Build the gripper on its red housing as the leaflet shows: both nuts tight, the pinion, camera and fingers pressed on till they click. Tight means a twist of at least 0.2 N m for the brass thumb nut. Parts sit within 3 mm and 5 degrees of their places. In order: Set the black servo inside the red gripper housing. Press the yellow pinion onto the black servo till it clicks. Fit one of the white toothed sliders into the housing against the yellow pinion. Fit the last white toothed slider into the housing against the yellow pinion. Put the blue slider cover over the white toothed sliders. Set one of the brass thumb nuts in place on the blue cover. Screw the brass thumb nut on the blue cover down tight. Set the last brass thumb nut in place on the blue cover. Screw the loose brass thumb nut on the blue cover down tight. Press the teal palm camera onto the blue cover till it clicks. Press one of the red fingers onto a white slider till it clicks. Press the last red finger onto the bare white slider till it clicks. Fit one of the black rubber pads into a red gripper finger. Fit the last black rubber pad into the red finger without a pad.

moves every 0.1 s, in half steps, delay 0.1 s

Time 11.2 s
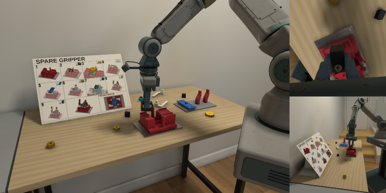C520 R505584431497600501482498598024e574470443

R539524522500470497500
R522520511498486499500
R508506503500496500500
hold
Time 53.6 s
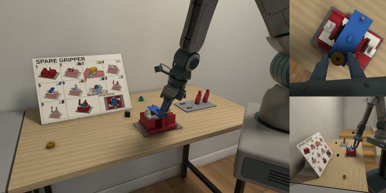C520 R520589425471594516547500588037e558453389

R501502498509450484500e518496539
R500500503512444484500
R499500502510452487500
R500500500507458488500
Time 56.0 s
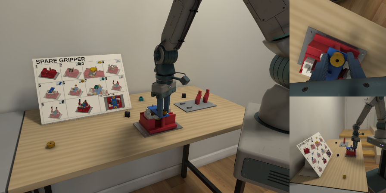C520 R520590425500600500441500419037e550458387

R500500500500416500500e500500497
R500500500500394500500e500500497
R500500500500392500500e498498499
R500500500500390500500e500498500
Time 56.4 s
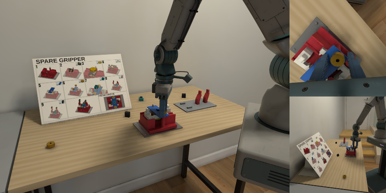C520 R520590425500600500483500401037e550458387

R500500500500390500500e500498500
R502500501500392500500e501500498
R503500500500392500500e502498501
R501500498500392500500e502498501
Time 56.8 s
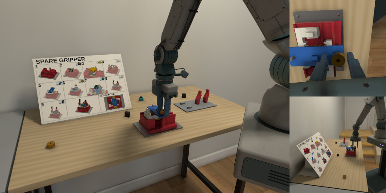C520 R520590425500600500556500417037e550458387

R500500500500392500500e502498504
R500500500500392500500
R502500501500398500500
R502498501500432500500
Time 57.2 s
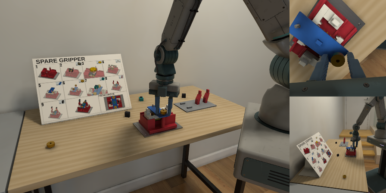C520 R521590425500600500597500477037e551458388

hold
hold
hold
hold
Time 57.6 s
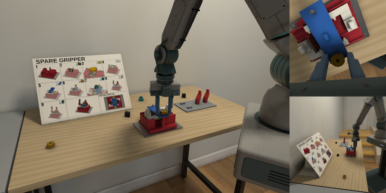C520 R521590425500600500600500507037e552457391

R499502502
R499502502500500500463
hold
hold
hold
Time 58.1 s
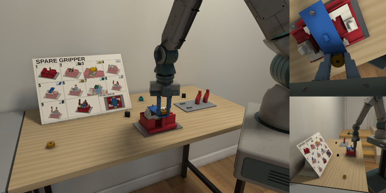C520 R521590425500600500600500507025e552457391

R500500500502508501500
R500500500502548501500
R500500500500592500500
R500500500499618502500
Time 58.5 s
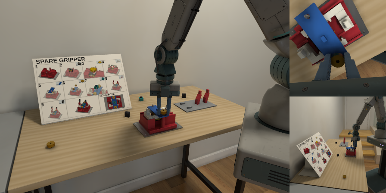C520 R521590425500600500599500486025e551457390

R500500500499622502500
R498500499499622502500
R498500499500622500500e474520451
R498500499500624500500
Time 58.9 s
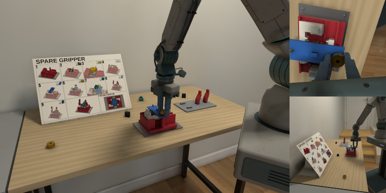C520 R521590425500600500564500423025e547460383

R498500499500624500500
R498498499500624500500
R498498499500622500500
R498498499499622502500
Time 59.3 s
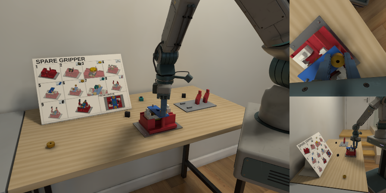C520 R521590425500600500472500404025e542464373

R498498499499622502500e476532455
R498498499500624500500
R500498500500624500500
R500498500500624500500
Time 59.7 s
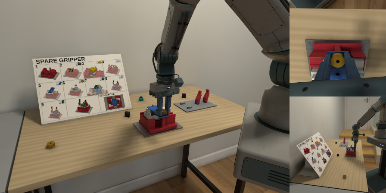C520 R521590425500600500414500448024e537471364

R500498500500624500500
R500498500500624500500e480538463
R500498500499622502500
R500498500499622502500
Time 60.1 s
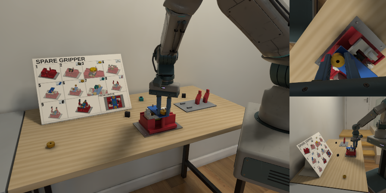C520 R521591425500600500409500541024e533478357

R500498500500624500500e486538469
R501498498500624500500
R501498498500624500500e488540473
R501498498499624502500
